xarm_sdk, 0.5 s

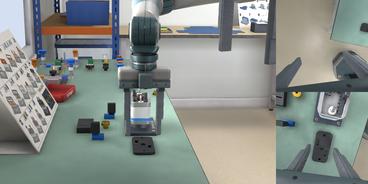R 674 61 46, 0 0 -100, -95 30 0, 68. L 622 403 307, 0 0 -100, 0 -100 0, 128. Base. Camera 1125 1062 439, -39 -89 -26, -92 40 1
right.set_servo_cartesian([673.7, 60.9, 46.4, -179.9, -0.1, -107.6])
right.set_gripper_position(452)
left.set_servo_cartesian([622.2, 403.5, 306.9, 179.9, 0.2, 0.0])
left.set_gripper_position(850)
base.move(0.0, 0.0, 0.0)

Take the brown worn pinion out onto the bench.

right.set_servo_cartesian([642.6, -19.0, 150.5, -179.9, 0.1, -84.1])
left.set_servo_cartesian([621.9, 403.2, 307.1, 179.9, 0.1, 0.0])
base.move(-0.1, -0.1, 0.0)
